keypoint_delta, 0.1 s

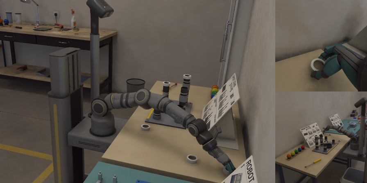R 417 686 935, 53 85 5, 23 -9 -97, 43, tips 13 8 105, 18 64 105, 3 64 106. Base. Camera 701, 2 36 93, 100 -5 0

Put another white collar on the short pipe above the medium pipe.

R499485501504498487497501516t501512498i500496499m500500499
